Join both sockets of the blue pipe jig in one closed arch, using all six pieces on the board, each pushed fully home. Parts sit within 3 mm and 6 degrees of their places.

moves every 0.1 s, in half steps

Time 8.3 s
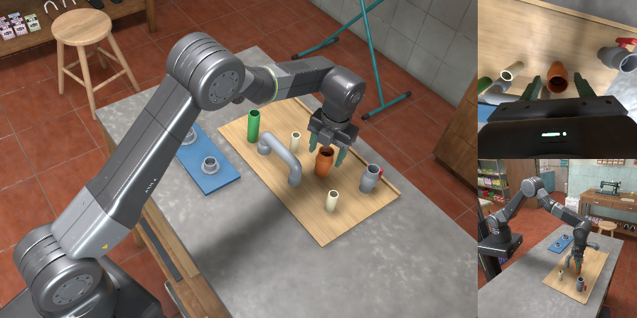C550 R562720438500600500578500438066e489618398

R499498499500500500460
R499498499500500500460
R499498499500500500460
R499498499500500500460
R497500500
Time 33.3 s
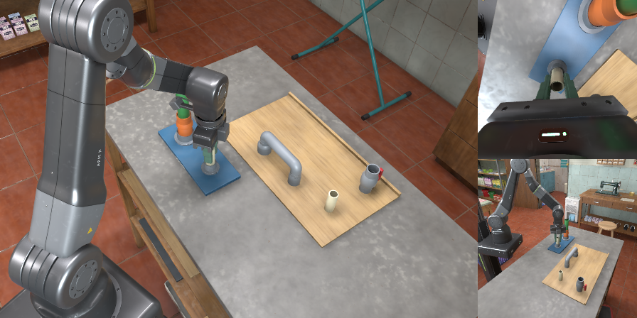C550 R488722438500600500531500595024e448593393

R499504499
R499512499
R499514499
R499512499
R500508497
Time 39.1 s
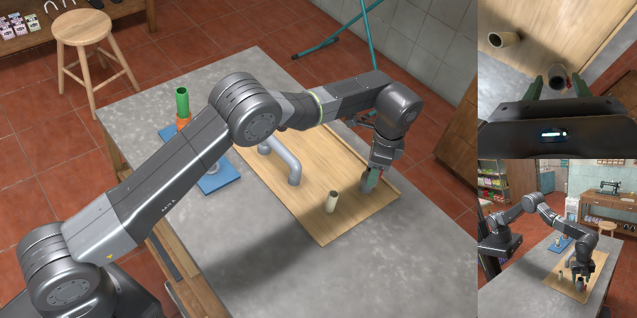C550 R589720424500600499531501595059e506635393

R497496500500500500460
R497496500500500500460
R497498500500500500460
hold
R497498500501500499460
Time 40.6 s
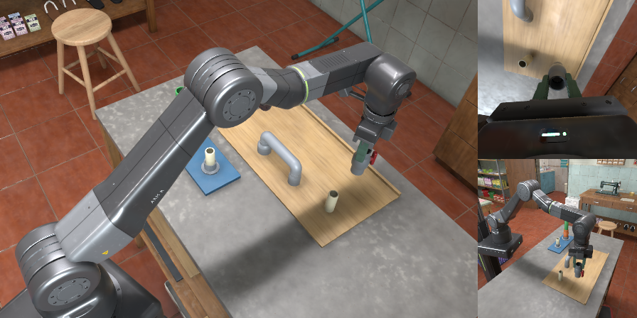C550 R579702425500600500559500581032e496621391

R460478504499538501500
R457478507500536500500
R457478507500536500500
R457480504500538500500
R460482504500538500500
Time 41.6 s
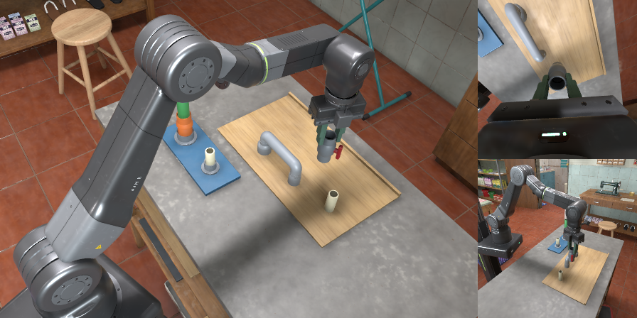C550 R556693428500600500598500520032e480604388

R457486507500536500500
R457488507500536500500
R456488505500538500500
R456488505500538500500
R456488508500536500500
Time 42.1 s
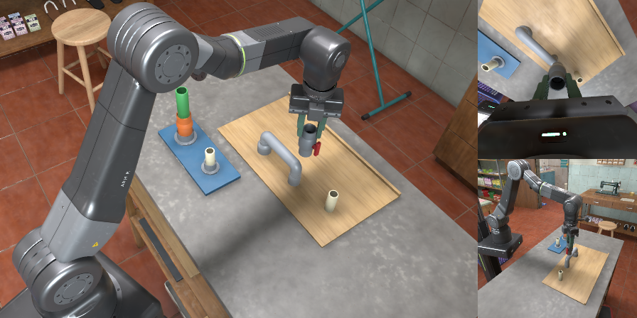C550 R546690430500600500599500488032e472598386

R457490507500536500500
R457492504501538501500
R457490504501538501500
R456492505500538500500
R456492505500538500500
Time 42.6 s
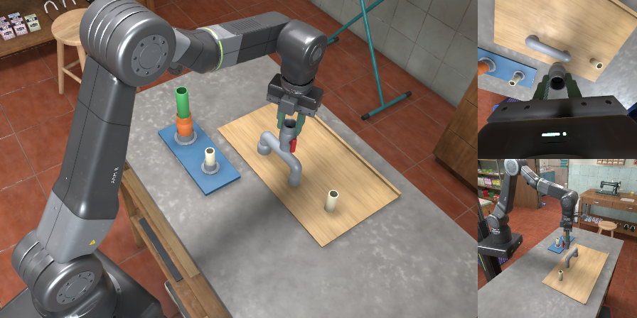C550 R533688432500600500586500450032e464593384

R456492505500536500500
R455492504500536500500
R455494504500538500500
R455492504500538500500
R457492504500536500500
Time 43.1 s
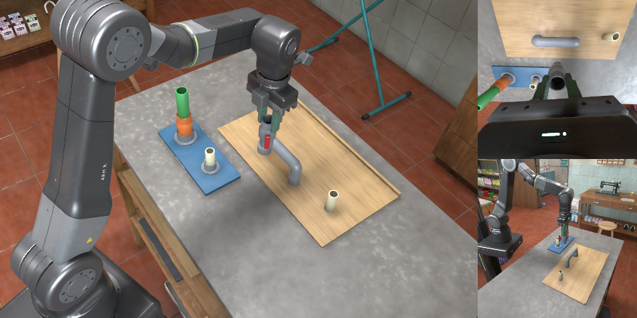C550 R521687434500600500563500422032e456589381

R457492504501536501500
R456494503501538501500
R455494504500538500500
R455496504500538500500
R457496504500538500500
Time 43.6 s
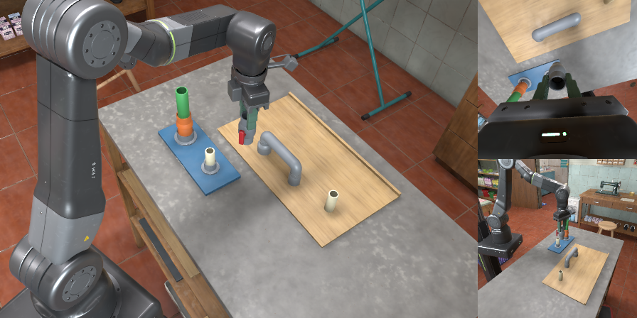C550 R509686435500600500531500405032e449586378

R457496504500536500500
R457498504500536500500
R457500504501538501500
R456502505501538501500
R449506507500536500500
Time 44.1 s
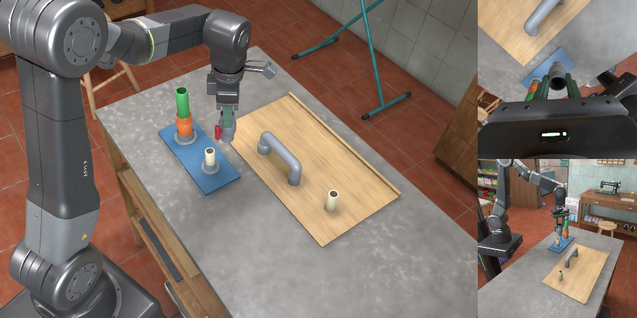C550 R497686437500600500495500400032e443584376

R442512505500532500500
R450522505500522500500
R466532504500510500500
R483530502
R494522500
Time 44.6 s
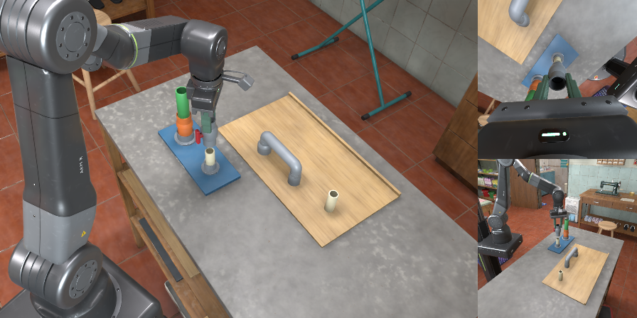C550 R488693439500600500481500402032e440584377

R500512497
R500502497
hold
hold
R499498499500502500500
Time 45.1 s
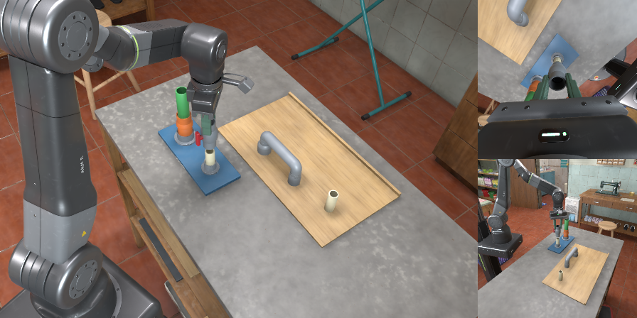C550 R488694438500600500481500402032e440584378

hold
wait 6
R501498499
R503500497
hold
hold
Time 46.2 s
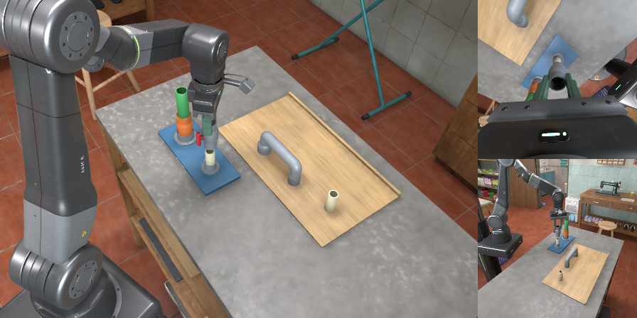C550 R488695438500600500480500402032e441584378

hold
R499508499
R497518497
R497520497
R499516499
R500512500
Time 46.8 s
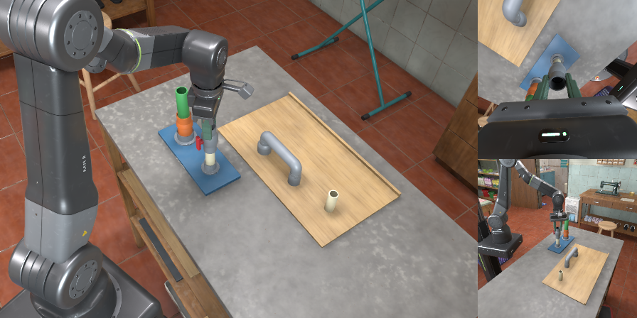C550 R488699438500600500480500402032e441585380

R499510499
R499508499
R499508499
R499512499
R499512499
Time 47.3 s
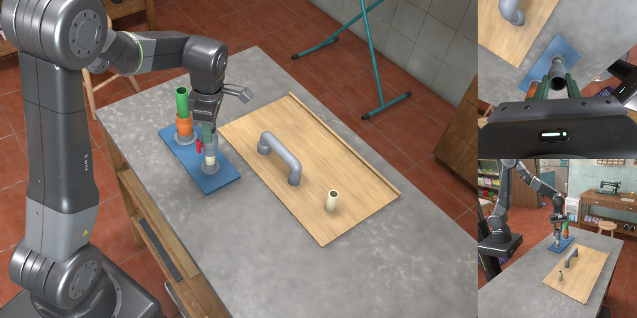C550 R488702438500600500480500402032e442586382

R500508497
hold
hold
R499498499
hold
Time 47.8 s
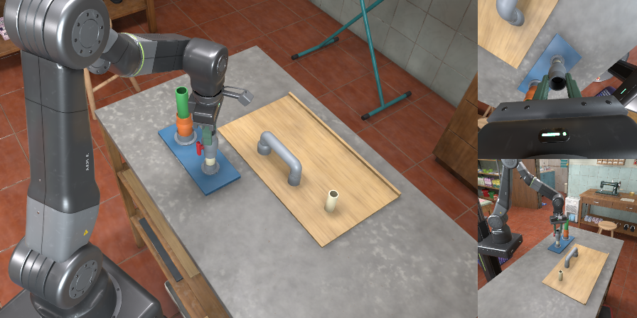C550 R488703438500600500480500402032e443586382

R499506499
R500512500
R501514499
R500512497
R500508497
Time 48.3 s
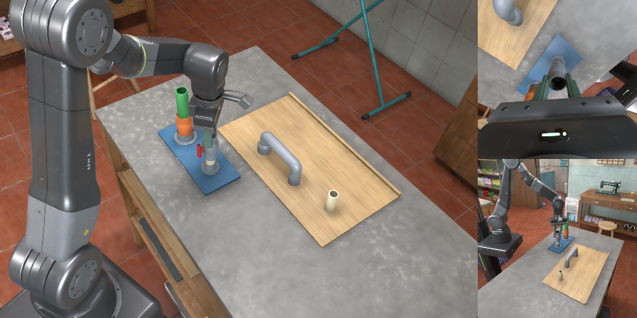C550 R488706438500600500480500402032e444587384

R500508497500500500527
hold
hold
R499510499
hold
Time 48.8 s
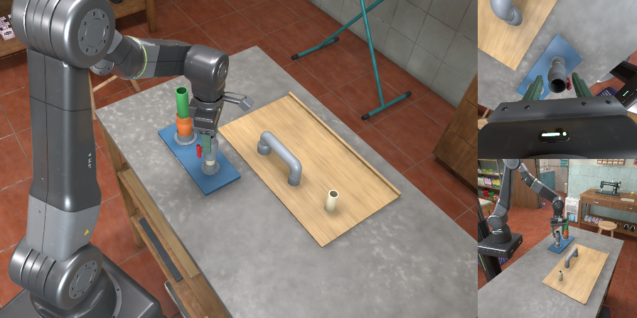C550 R488707438500600500480500402059e444587385

hold
R499494499
R499480499
R501466499
R509460495
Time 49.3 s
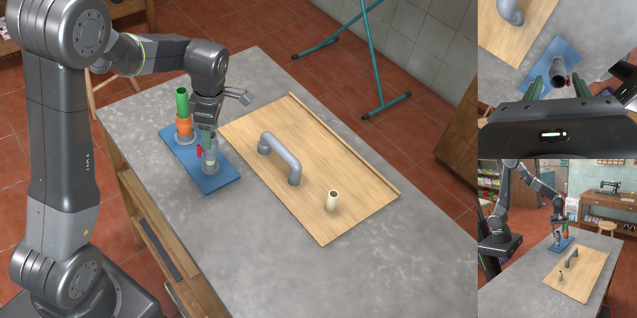C550 R488702438500600500481500402059e443586383

R519462491
R540472482
R563482471500500500489
R580492466
R589500464500502500500
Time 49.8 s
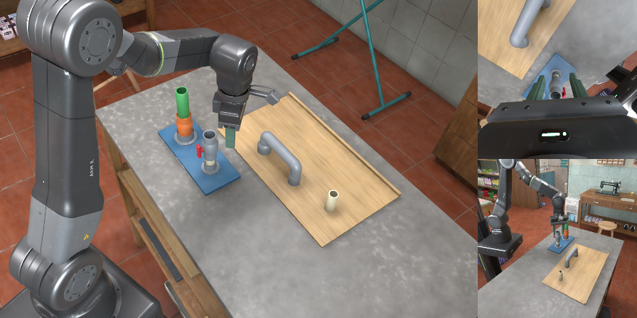C550 R505697432500600500480500402048e447586379

R593504462
R595506461
R593508460499502499500
R595510458
R595512458
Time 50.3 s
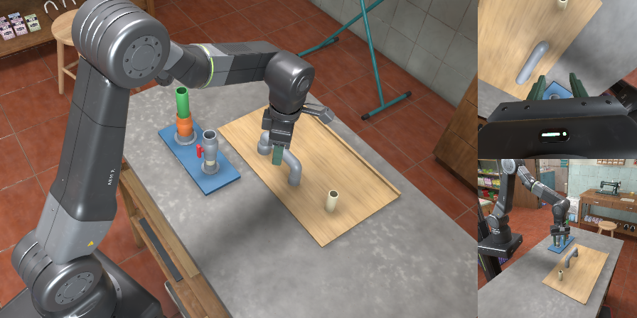C550 R532700421500600500479500402048e462591381

R593512460501502499500
R589514461
R586520461499502499500
R582524465499502499500
R573528470
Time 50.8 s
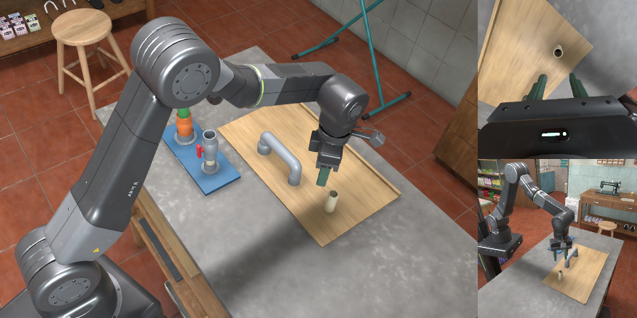C550 R556705411500600500477500403048e480601381

R555532477
R535532484
R517526492
R503520497
R497510500
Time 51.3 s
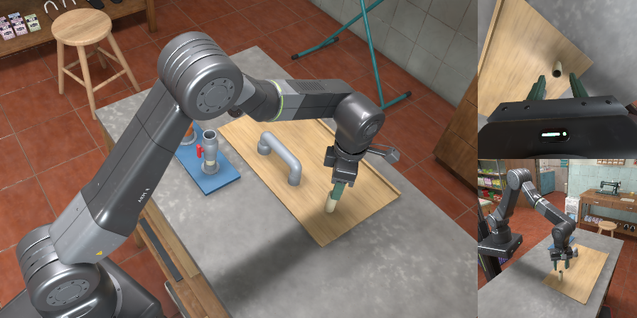C550 R563713408500600500477500403048e488607382

hold
R497498500
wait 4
R496498501
hold
hold
hold
R497512500
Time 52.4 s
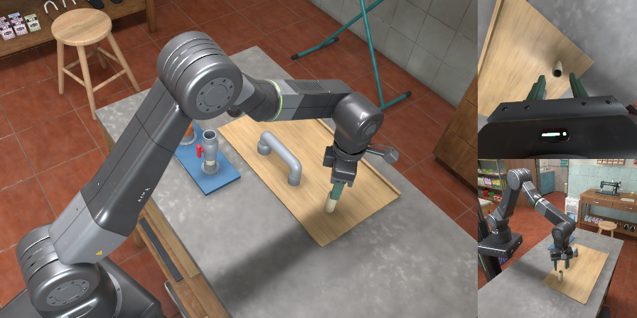C550 R563713409500600500477500403048e488607382

R497528500
R499538499
R499542499
R497540497
R499532499
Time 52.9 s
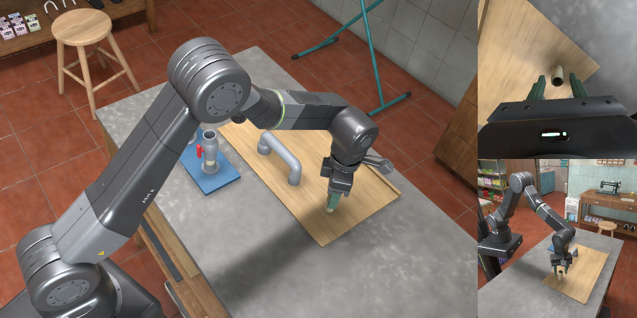C550 R563724408500600500477500403048e491611384

R499522499
R499512499
hold
R497500500
R497498500500500500460
R497498500500500500460
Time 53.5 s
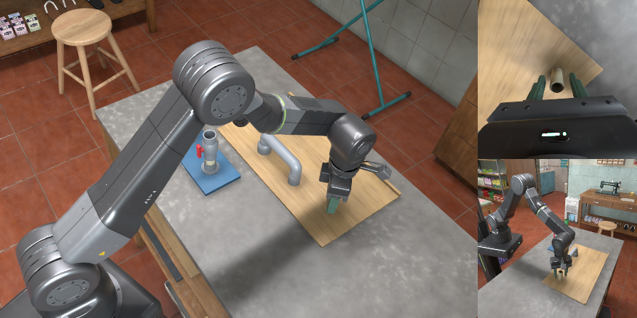C550 R563727408500600500477500403048e493613385

R497498500500500500460
hold
R497498500500500500471
hold
R497496500
R497480500
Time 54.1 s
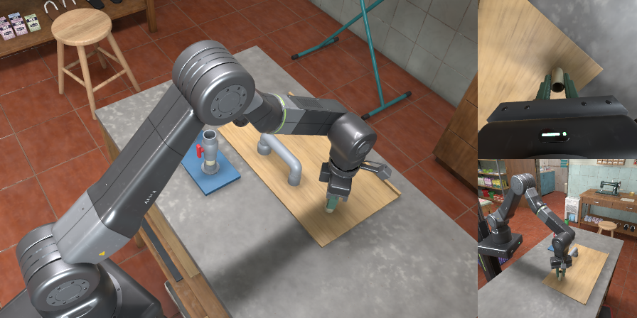C550 R563727408500600500477500403024e493613385

R496462501
R483440508
R464428517500502500500
R443424523
R427428527500502500500
